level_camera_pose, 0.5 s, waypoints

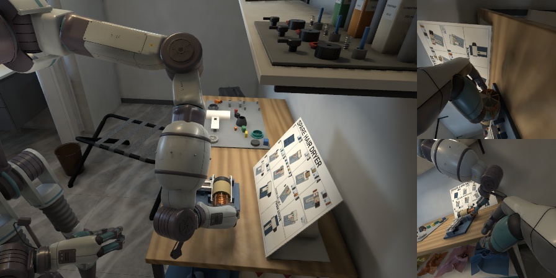R -272 662 481, 40 50 77, 92 -25 -32, 6, tips 22 45 153, 30 71 155, 6 71 154. L 54 670 585, 7 53 84, -100 0 8, 31, tips 22 -22 153, 22 -92 154, 9 -55 79. Base. Camera 728, 1 56 83, 100 -2 0
R432665370540550577592475468006t500500500i500500500m500500500 L513667396507553584400500508031t500500500i500500500m500500500 B500500500

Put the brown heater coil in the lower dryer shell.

Rt500500499 L514667398507553584400500508016t501491499i501508499
